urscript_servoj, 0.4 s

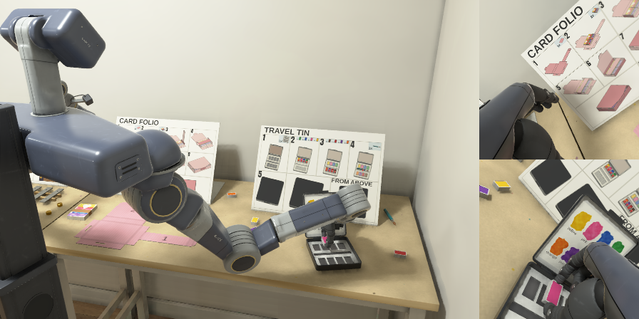R joints 23 46 27 65 24 -98 -74, 557 -401 38, 9 7 -99, 81 58 11, 17, tips 15 24 124, 15 67 125, 7 44 67, -10 42 60, -21 41 54. L joints 74 64 -40 108 54 -108 17, 427 420 238, 0 0 -100, -97 -25 1, 96, tips 15 12 123, 21 -106 124, 4 -106 125, -13 -107 122, -28 -104 102. Torso joints 529. Base. Camera -427 -725 695, 79 49 -37, 53 -85 -2
servoj([0.3948, 0.7986, 0.4701, 1.1383, 0.4194, -1.7103, -1.2926]) # right
rq_move(210) # right
set_thumb([0.015, 0.024, 0.124]) # right
set_index([0.015, 0.067, 0.125]) # right
set_middle([0.007, 0.044, 0.067]) # right
set_ring([-0.010, 0.042, 0.060]) # right
set_little([-0.021, 0.041, 0.054]) # right
servoj([1.2837, 1.1197, -0.6976, 1.8901, 0.9493, -1.8836, 0.3051]) # left
rq_move(0) # left
set_thumb([0.015, 0.012, 0.123]) # left
set_index([0.021, -0.106, 0.124]) # left
set_middle([0.004, -0.106, 0.125]) # left
set_ring([-0.013, -0.107, 0.122]) # left
set_little([-0.028, -0.104, 0.102]) # left
set_torso([0.529])
set_base([0.000, 0.000, 0.0000])

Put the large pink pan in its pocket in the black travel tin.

servoj([0.3867, 0.7797, 0.4666, 1.1286, 0.4166, -1.6830, -1.2997]) # right
rq_move(251) # right
set_thumb([0.015, 0.034, 0.122]) # right
set_index([0.017, 0.057, 0.123]) # right
set_middle([0.007, 0.044, 0.065]) # right
set_ring([-0.010, 0.042, 0.058]) # right
set_little([-0.021, 0.041, 0.053]) # right
